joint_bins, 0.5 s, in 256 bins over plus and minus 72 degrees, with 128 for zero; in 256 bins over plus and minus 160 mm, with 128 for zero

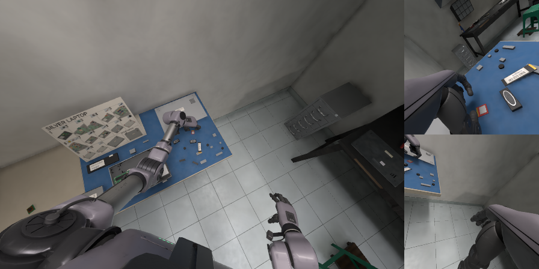R joints -52 27 136 1 -46 27, 230 -330 976, 0 0 -100, 100 0 0, 96, tips 15 -12 123, 26 105 124, 5 106 125, -16 106 122, -40 102 103. L joints 23 3 60 38 -66 -68, 545 201 843, 0 -2 -100, -55 84 -2, 18, tips 15 -23 108, 23 -70 110, 5 -43 74, -11 -40 66, -27 -38 59. Torso joints 622. Base. Head 19 69. Camera 213 18 1709, 34 12 -93, 32 -95 0

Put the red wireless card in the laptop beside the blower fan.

128 128 128 128 128 128 255 128 128 128 128 128 128 128 128 128 128 128 128 128 128 128 131 128 119 130 134 124 49 128 128 128 128 128 128 128 128 128 128 128 128 128 128 128 128 128 128 128 128 128
